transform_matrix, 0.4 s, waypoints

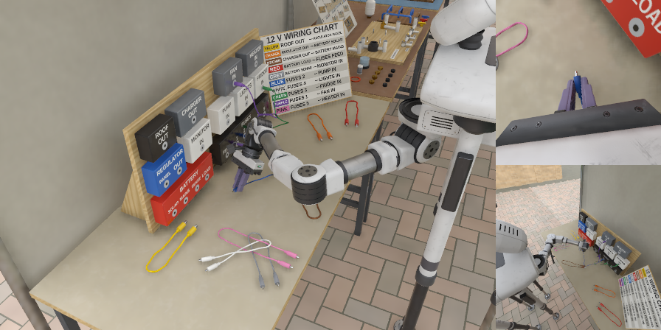R 770 145 37, 19 46 -87, 93 -38 0, 12. Base. Camera 145 1166 1051, 39 -69 -61, -88 -46 -4
matrix: 0.329 0.925 0.188 0.770 0.802 -0.379 0.461 0.145 0.498 -0.001 -0.867 0.037; gripper: 0.012
base: 0.000 0.000 0.000

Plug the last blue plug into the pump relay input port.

matrix: 0.636 0.647 0.420 0.764 0.591 -0.759 0.273 0.091 0.496 0.074 -0.865 0.117; gripper: 0.000
